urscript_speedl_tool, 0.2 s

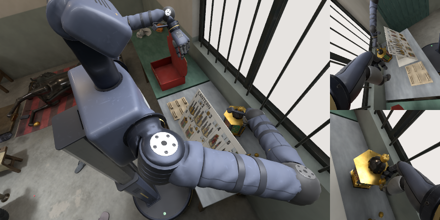R 336 779 460, 0 100 -1, 50 1 87, 16, tips 15 30 125, 24 61 126, 6 61 126, -10 40 66, -21 39 60. L 16 545 789, 4 100 -6, -52 7 85, 7, tips 16 -31 125, 16 -62 126, 7 -44 74, -10 -40 66, -21 -39 60. Base. Camera 1733, -11 79 60, 99 14 0

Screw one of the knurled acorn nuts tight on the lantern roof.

speedl(in_tool([0.000, 0.000, 0.000, -0.02, 0.01, 0.21]), a=5) # right
rq_move(255) # right
set_thumb([0.006, 0.057, -0.017]) # right
set_index([-0.003, -0.010, -0.009]) # right
set_middle([0.000, -0.012, -0.009]) # right
set_ring([0.000, -0.001, -0.012]) # right
set_little([0.001, 0.000, -0.013]) # right
speedl(in_tool([0.000, 0.000, 0.000, 0.00, 0.00, 0.00]), a=5) # left
rq_move(238) # left
set_thumb([0.000, 0.000, 0.000]) # left
set_index([0.000, 0.000, 0.000]) # left
set_middle([0.000, 0.000, 0.000]) # left
set_ring([0.000, 0.000, 0.000]) # left
set_little([0.000, 0.000, 0.000]) # left
set_base([0.000, 0.000, 0.00])
